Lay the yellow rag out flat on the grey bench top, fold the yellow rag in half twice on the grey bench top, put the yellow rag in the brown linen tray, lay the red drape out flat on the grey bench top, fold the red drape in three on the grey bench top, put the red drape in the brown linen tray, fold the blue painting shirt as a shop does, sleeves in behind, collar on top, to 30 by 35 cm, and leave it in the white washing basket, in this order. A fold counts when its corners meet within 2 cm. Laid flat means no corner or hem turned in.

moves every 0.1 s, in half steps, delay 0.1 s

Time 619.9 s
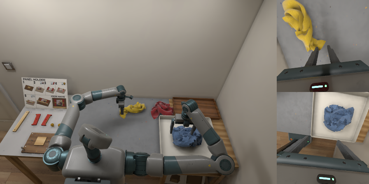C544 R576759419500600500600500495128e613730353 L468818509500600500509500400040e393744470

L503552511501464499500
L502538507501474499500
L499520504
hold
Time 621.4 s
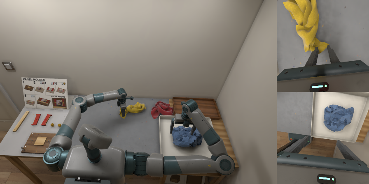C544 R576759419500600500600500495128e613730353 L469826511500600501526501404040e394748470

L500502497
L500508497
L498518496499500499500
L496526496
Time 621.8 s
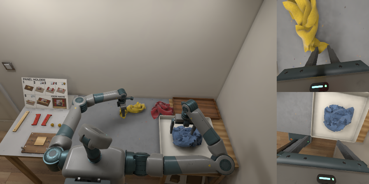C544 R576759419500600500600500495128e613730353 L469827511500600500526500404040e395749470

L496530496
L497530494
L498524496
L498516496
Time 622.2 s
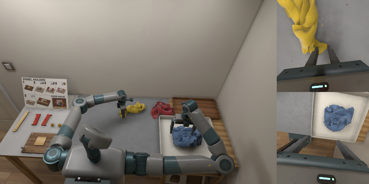C544 R576759419500600500600500495128e613730353 L469832510500600500526500404040e395752470

hold
hold
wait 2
L499500499
L499502499
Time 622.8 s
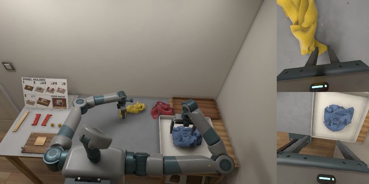C544 R576759419500600500600500495128e613730353 L469833510500600500526500404040e395753470

L499504499
L497504497
L497506497
hold
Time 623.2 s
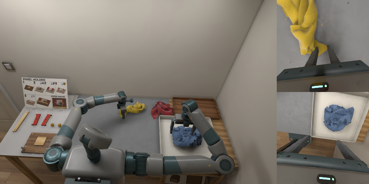C544 R576759419500600500600500495128e613730353 L469833510500600500526500404040e395753470

hold
hold
L497504497
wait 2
L497504497499500499490
L497504497499500499490
L498504496499500499490
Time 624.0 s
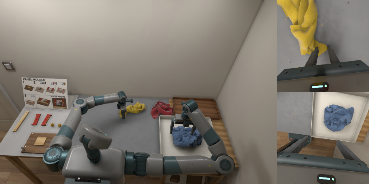C544 R576759419500600500600500495128e613730353 L469833510500600501526501404032e395753470

L498504496499500499490
L498504496499500499490
L498504496499500499490
L498504496499500499490
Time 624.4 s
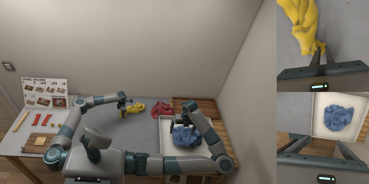C544 R576759419500600500600500495128e613730353 L469833511500600501526501404020e394753470

L498504496499500499492
L498504496499500499495
hold
hold
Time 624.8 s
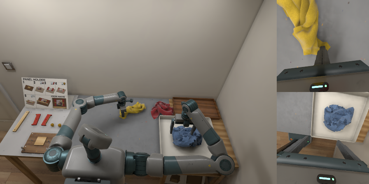C544 R576759419500600500600500495128e613730353 L469833511501600501527500404000e394753470

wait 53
L498498496
L500498494499500501500
L501492493
L503486494
L501484496
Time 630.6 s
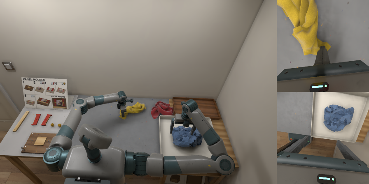C544 R576759419500600500600500495128e613730353 L469833510500600500527500404000e395753470

L500486497
hold
hold
hold
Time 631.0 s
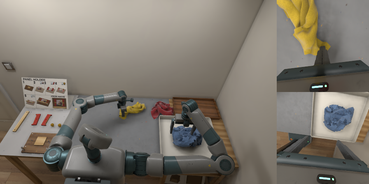C544 R576759419500600500600500495128e613730353 L469831510500600500527500404000e395752470

L497492497500500500540
L497488497500500500540
L497480497500500500540
L496478496500500500513
L496478496
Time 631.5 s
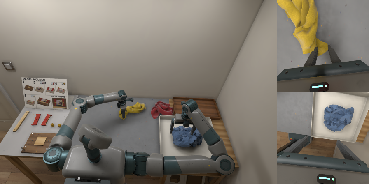C544 R576759419500600500600500495128e613730353 L469829510500600500527500404048e394750470

L496482496
hold
hold
L500496497
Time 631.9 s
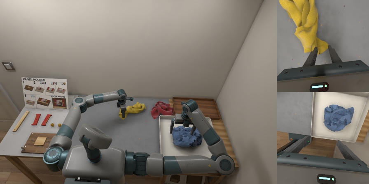C544 R576759419500600500600500495128e613730353 L469827510500600500527500404048e394749470

hold
hold
L500498497500494500500
L498498496500486500500
L498498493500474500500
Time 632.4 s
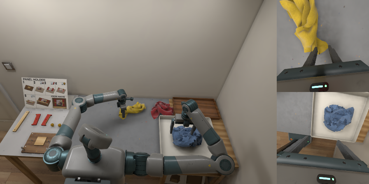C544 R576759419500600500600500495128e613730353 L469827509500600500529500404048e394749470

L498498493500464500500
L498500493500458500500
L498500493500454500500
L498498493500454500500
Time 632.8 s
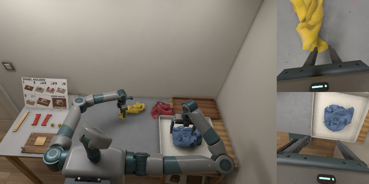C544 R576759419500600500600500495128e613730353 L469827509500600499549500413048e394749470

L498498493501454499500
L498498493501454499500
L497498494500454500500
L498498496500452500500
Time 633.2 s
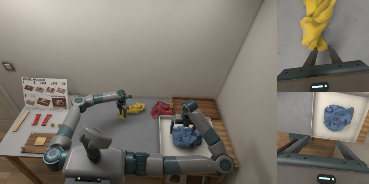C544 R576759419500600500600500495128e613730353 L469827508500600500568500426048e393750470

L498498496500452500500
L500498497500454500500
L500498497500454500500
L499498499500454500500
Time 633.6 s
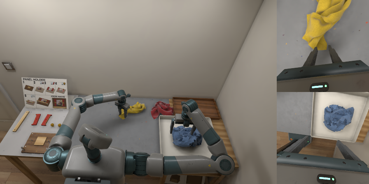C544 R576759419500600500600500495128e613730353 L469827508500600500586500450048e393750470

L498500496500454500500
L497500497500454500500
L497502497500454500500
L497504500500452500500
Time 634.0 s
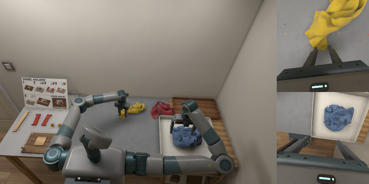C544 R576759419500600500600500495128e613730353 L469828507500600499597500474048e393750470

L499508501500454500500
L499516501501456501500
L499526501501460501500
L497528500500472500500
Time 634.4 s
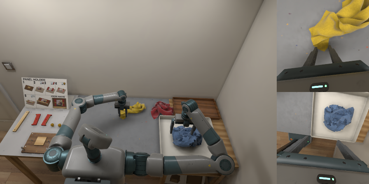C544 R576759419500600500600500495128e613730353 L469830508500600500600500499048e394752470

L497524500
hold
hold
hold
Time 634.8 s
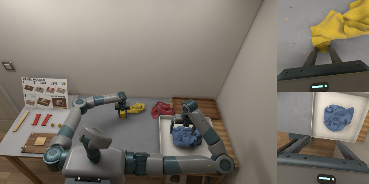C544 R576759419500600500600500495128e613730353 L469833508500600499600500506048e394754470

hold
L499500499
L499504499
L499506499
L497508497
hold
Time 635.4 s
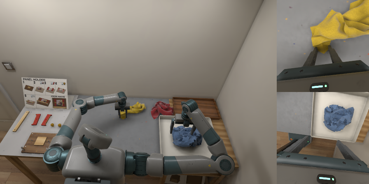C544 R576759419500600500600500495128e613730353 L469834508500600499600500505048e394754470

hold
L497508497500500500500
L497506497
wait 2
L497506497500500500490
L497506497500500500490
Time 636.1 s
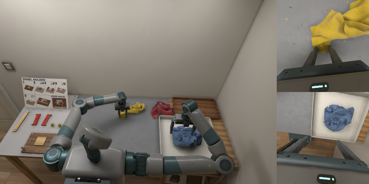C544 R576759419500600500600500495128e613730353 L469834508500600500600500506044e394754470

L497506497500500500490
L497506497500500500490
L497506497500500500490
L497504497500500500490
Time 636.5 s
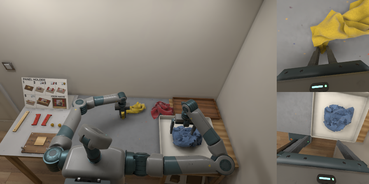C544 R576759419500600500600500495128e613730353 L469834508500600500600500506025e394754470

L497506497500500500490
L497506497500500500491
L497506497500500500492
L497504497500500500495
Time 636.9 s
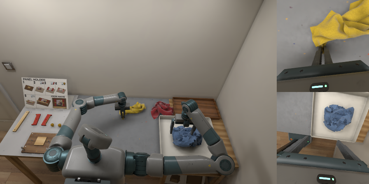C544 R576759419500600500600500495128e613730353 L469834508500600500600500506006e394754470

hold
L497506497
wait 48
R493502507500502500460e497478497 L497500497499502501500
R488506519500502500460 L494496497499504501500
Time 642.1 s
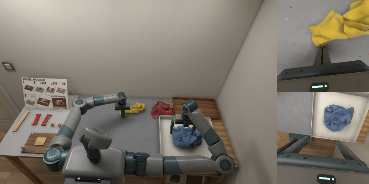C544 R576759419500600500600500495121e613729353 L469834508500600500600500506003e394754470

R480512534500504500460e485416492 L493488496499508499500
R471520550501506499460e476386500 L490478496499512499500
R463524561501508499460 L489468498500514500500
R461528573503510500500 L487466496500518500500
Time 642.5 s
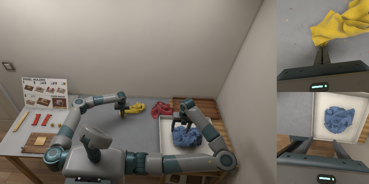C544 R572762426500600499600499491074e610712353 L468831508500600500600500500003e392753470

R460530580503510500500 L486468495500520500500
R459532581503512503500 L484476494500522500500
R457532583503512503500 L481478494500524500500
R456528581503514503500 L476482494500528500500
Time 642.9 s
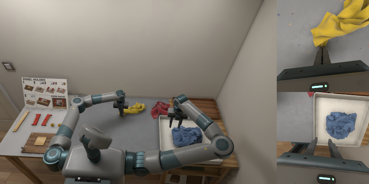C544 R566767439500600499599500485048e604697364 L466827507500600500599500488003e389750470

R456526581503514500500 L473482494500530500500
R456526584503514500500 L469484496499532499500
R456526587503514500500 L464484495499534499500
R456530587504516501500 L462486495499536499500
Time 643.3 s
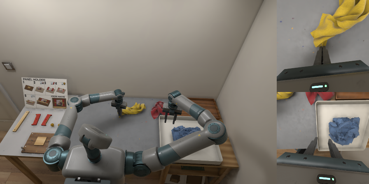C544 R560771451501600499598499479048e598690375 L462825507500600500596500473003e386749470

R456530584504516501500 L456488495500538500500
R454528583504516501500 L454490494500540500500
R456526581501516501500 L452490494500542500500
R456524579501516501500 L450490492500544500500
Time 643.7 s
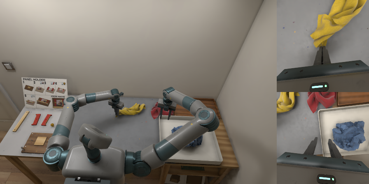C544 R553777467500600499595500469048e589684394 L454823506500600500587500451003e377747470

R457524577503518500500 L446490494499544501500
R457522574503516500500e456506584 L449492494499544501500
R457520571503516500500e464520581 L450494495500544500500
R460518571501516501500 L449494497500544500500
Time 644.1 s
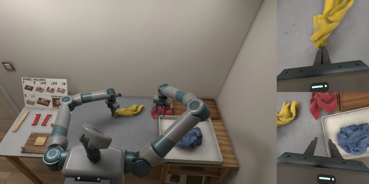C544 R546781479500600499592499460048e581683408 L446822506500600499572500431003e370746469

R459516568501516501500 L448496498499544499500
R458512567503516500500e461522570 L445496498499544499500
R458510561503514500500 L446496497499544499500
R459512560503514500500e468534562 L446496497500544500500
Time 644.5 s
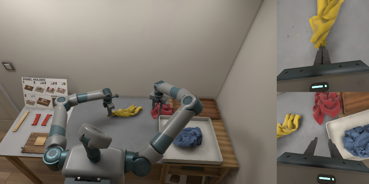C544 R540784491500600500588500452048e575686419 L438822506500600499553499415003e362746468

R466512553501514501500e473538557 L450496498500540500500
R474510541500512500500 L459496498500532500500
R483506525 L472496499500522500500
R489502512
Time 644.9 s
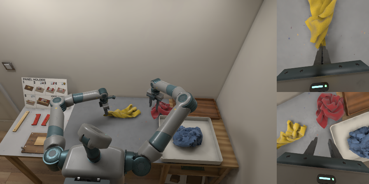C544 R535786498500600499585500447048e572690425 L431821506500600499536499407003e357745466

L491496498500506500500
hold
L499498499
hold
hold
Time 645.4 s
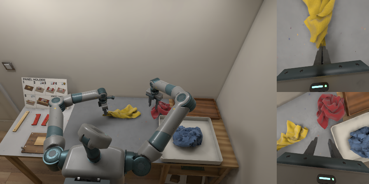C544 R535786499500600500584500446048e571691426 L430821506500600499532499405003e355745466

hold
hold
R498496496
hold
R498496496
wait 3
R500496497
R504494496501502499500
R511490494
